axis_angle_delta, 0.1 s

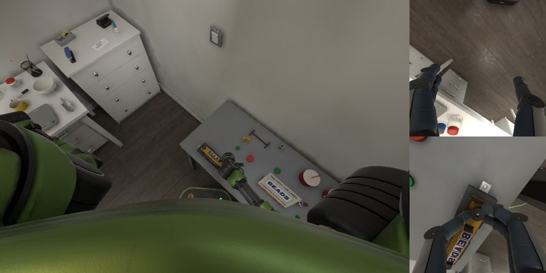R 314 -100 66, -2 0 -100, -99 12 2, 17, tips 0 -19 145, 12 15 146, -12 14 145. L 251 741 262, 0 0 -100, -100 0 0, 126, tips 0 75 145, 12 -74 147, -12 -74 147. Base. Camera 91 7 1029, 39 3 -92, 8 -100 0

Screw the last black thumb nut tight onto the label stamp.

right position: 0.1 0.0 0.1; rotation: -0.02 -0.01 -1.00 34.5; gripper: 0.2; thumb: 0.0 1.1 -0.4; index: 0.0 -0.8 -0.3; middle: 0.0 -0.6 -0.2
left position: 0.0 0.0 0.0; rotation: 0.48 -0.88 0.03 0.1
